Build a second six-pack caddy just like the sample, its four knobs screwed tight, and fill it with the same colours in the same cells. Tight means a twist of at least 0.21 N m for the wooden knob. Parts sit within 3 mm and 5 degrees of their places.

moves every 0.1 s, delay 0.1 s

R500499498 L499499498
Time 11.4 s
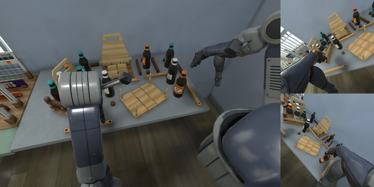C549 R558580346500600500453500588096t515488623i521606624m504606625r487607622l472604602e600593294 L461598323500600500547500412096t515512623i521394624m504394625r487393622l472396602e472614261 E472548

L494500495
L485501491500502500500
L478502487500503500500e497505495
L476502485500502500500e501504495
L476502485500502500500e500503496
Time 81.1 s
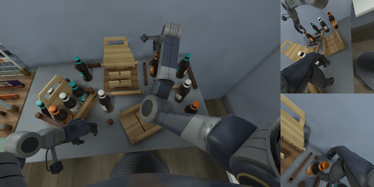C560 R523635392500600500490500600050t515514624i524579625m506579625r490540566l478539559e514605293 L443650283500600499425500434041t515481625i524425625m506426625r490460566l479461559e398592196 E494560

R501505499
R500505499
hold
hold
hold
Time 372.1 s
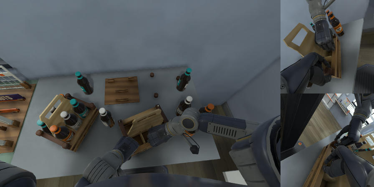C560 R517671283494599511409499458000t515537624i516557625m506544574r491540566l479539559e611596267 L489665271500600500441500419008t507470625i523437626m506456572r490459564l478459558e428605188 E494560

Lt498487498i502511497
Rt502492502
Lt496498500i504500501
Ri498507503 Lt495501500i505497501
Lt496502500i503495501
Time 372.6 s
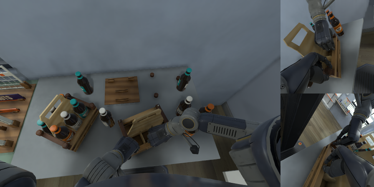C560 R517671283494599511409499458000t515537624i516557625m506544574r491540566l479539559e611596267 L489665271500600500441500419004t500467625i529441626m506456572r490459564l478459558e428605188 E494560

Lt502505500i497493500
R503508501t502494501 Lt510507500i490492500
Ri499510501 Lt515507500i486493500
R502507501i498510501 Lt513504499i488497499
Rt501495501i498511500 Lt508498499i494503499
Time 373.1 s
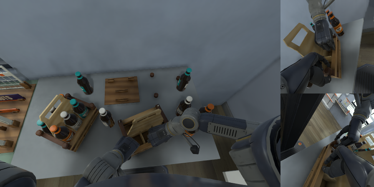C560 R517671283494599511409499458000t516535625i516556627m506544574r491540566l479539559e611596267 L489665271500600500441500419016t510474625i520431626m506456572r490459564l478459558e428605188 E494560

Rt501495501i498511500 Lt503492499i498508499
Rt501497501i499512499 Lt501489498i500511498
Lt499491498i501510498
Rt500498501i499506500 Lt498492498i502510498
Ri499501500 Lt497491498i503510498
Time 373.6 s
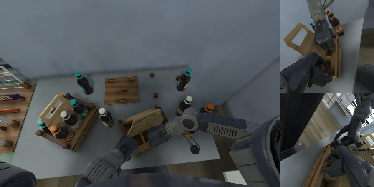C560 R518671283495599511409500459006t516535625i515567626m506544574r491540566l479539559e611596267 L489665271500600500441500419011t514471624i516434626m506456572r490459564l478459558e427605188 E494560

Rt500498500i500498500 Lt496491498i504510498
Rt500499500i500496500 Lt495489498i505511497
Ri500495500 Lt495488498i505511497
Rt500501500i501494500 Lt496488499i504511498
Rt500502500i501493499 Lt497487499i502511498
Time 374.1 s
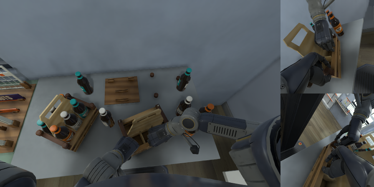C560 R517671283494599511409499459006t516533625i515565626m506544574r491540566l479539559e611596267 L489665271500600500441500419008t507469624i524438625m506456572r490459564l478459558e428605188 E494560

Rt500503500i501492499 Li501510498
Rt500504500i501491499 Lt495497499i503501500
Rt500504499i501494499 Lt495500499i505497500
R501507501t500504499 Lt495501499
Lt500503500i501494500
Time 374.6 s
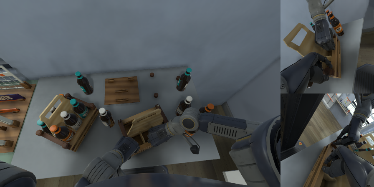C560 R518671283495599511409500459000t515535624i516555625m506544574r491540566l479539559e611596267 L489665271500600500441500419006t498468624i531439626m506456572r490459564l478459558e427605188 E494560

Lt507506500i493493500
Lt513507500i487492500
Rt500503499i499500500 Lt515506500i486495500
Lt510501500i491500500
Rt500504500i499501501 Lt505495499i496506499
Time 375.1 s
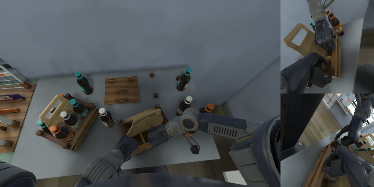C560 R518671283495599511409500459000t515536624i516555625m506544574r491540566l479539559e611596267 L489665271500600500441500419017t514475624i516431626m506456572r490459564l478459558e427605188 E494560

Ri499502501 Lt502489498i500511498
Lt499489498i501511498
Ri499503500 Lt498491498i502510498
Ri499503500 Lt497492498
Ri499504500 Lt497491498i504509498
Lt496490498i505510498
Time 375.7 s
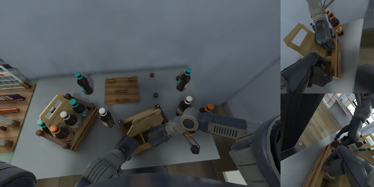C560 R518671283495599511409500459000t515537625i516556625m506544574r491540566l479539559e611595267 L489665271500600500441500419011t514471624i516435626m506456572r490459564l478459558e427605188 E494560

Rt501502499i499503501 Lt495489499i505510498
Lt495488499i504510498
Rt501501499 Lt496487499i503510498
Li502510498
Lt495496499i504501500
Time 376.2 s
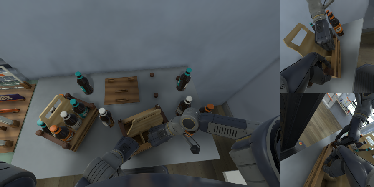C560 R518671283495599511409500459000t515536624i516556625m506544574r491540566l479539559e611596267 L489665271500600500441500419005t505468625i526441626m506456572r490459564l478459558e427605188 E494560

Lt494498499i504498500
Ri499504501 Lt494500499i505496500
Lt497501499i502495500
Ri499505501 Lt504505499i496493500
Lt511507500i489492500
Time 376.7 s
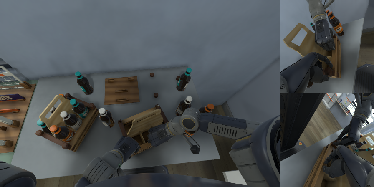C560 R518671283494599511409500459000t515536624i516556625m506544574r490540566l479539559e611596267 L489665271500600500441500419007t498469624i531437625m506456572r490459564l478459558e427605188 E494560

Rt501503500 Lt515507500i486494500
Ri499505502 L499501500t512503500i489498500
Lt507497499i494504499
Lt503491499i499509499
Ri499506501 Lt501489498i500511498
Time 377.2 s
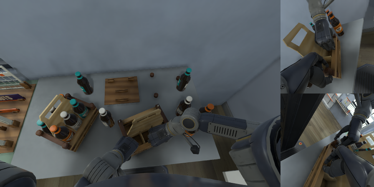C560 R518671283494599511409500458000t515536625i516556626m506544574r491540566l479539559e611595267 L489665271500600500441500419014t515473624i515433625m506456572r490459564l478459558e427605188 E494560

Lt498491499i501510499
Lt498491498i502509498
Lt497491498i504509498
Rt502502499 Lt496490498i505510498
Ri499506502 Lt495489498i505510498
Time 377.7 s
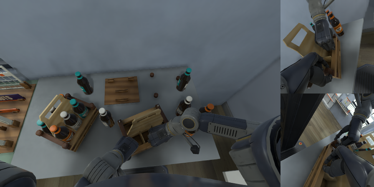C560 R518671283495599511409500459000t515537624i516557625m506544574r491540566l479539559e611595267 L489665271500600500441500419011t513471624i518435626m506456572r490459564l478459558e427605188 E494560

Lt495488498i504511497
Lt496487498i503511497
Lt498487499i502511498
R501507501t500499500i498509502
Ri498510502 Lt496497499i504500500
